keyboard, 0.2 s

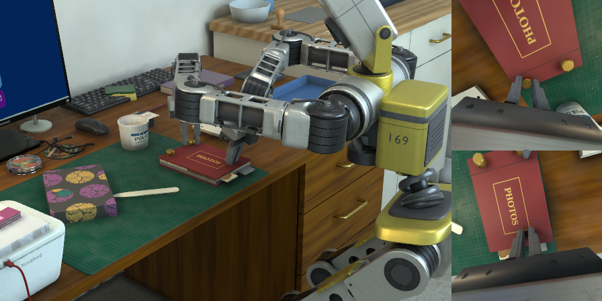R 7 802 1729, -27 94 22, 64 0 77, 9. L -103 801 1847, 0 100 0, -98 0 -19, 21. Base. Camera 843, 0 41 91, 100 1 0

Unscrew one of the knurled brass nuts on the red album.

L> x21
